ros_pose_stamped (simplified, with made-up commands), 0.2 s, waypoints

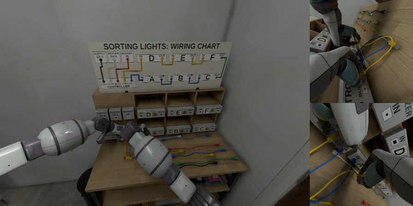R 751 53 80, 11 -44 -89, 99 1 11, 2, tips 22 42 153, 24 72 155, 9 56 78. L 787 218 61, 47 4 -88, -13 99 -2, 14, tips 22 -34 153, 23 -82 155, 9 -54 92. Base. Head 0 29. Camera 157 0 695, 88 0 -48, 0 -100 0
right_pose: {position: {x: 0.7515, y: 0.0531, z: 0.0796}, orientation: {x: 0.692, y: 0.684, z: -0.120, w: 0.199}}
right_gripper: {position: 0.0019}
right_thumb: {thumb_x: 0.0219, thumb_y: 0.0418, thumb_z: 0.1533}
right_index: {index_x: 0.0240, index_y: 0.0724, index_z: 0.1553}
right_middle: {middle_x: 0.0089, middle_y: 0.0560, middle_z: 0.0784}
left_pose: {position: {x: 0.7873, y: 0.2181, z: 0.0605}, orientation: {x: -0.065, y: 0.968, z: 0.007, w: 0.243}}
left_gripper: {position: 0.0136}
left_thumb: {thumb_x: 0.0219, thumb_y: -0.0341, thumb_z: 0.1534}
left_index: {index_x: 0.0232, index_y: -0.0822, index_z: 0.1551}
left_middle: {middle_x: 0.0088, middle_y: -0.0540, middle_z: 0.0919}
base: {forward: 0.0000, left: 0.0000, turn_left: 0.000}
head: {pan: -0.001, tilt: 0.501}

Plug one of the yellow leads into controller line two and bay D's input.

right_pose: {position: {x: 0.7514, y: 0.0531, z: 0.0794}, orientation: {x: 0.692, y: 0.684, z: -0.120, w: 0.198}}
right_gripper: {position: 0.0000}
right_thumb: {thumb_x: 0.0250, thumb_y: 0.0572, thumb_z: 0.1487}
right_index: {index_x: 0.0265, index_y: 0.0569, index_z: 0.1504}
right_middle: {middle_x: 0.0089, middle_y: 0.0559, middle_z: 0.0785}
left_pose: {position: {x: 0.7863, y: 0.2181, z: 0.0615}, orientation: {x: -0.065, y: 0.968, z: 0.006, w: 0.243}}
left_gripper: {position: 0.0134}
left_thumb: {thumb_x: 0.0223, thumb_y: -0.0337, thumb_z: 0.1534}
left_index: {index_x: 0.0231, index_y: -0.0820, index_z: 0.1551}
left_middle: {middle_x: 0.0087, middle_y: -0.0545, middle_z: 0.0926}
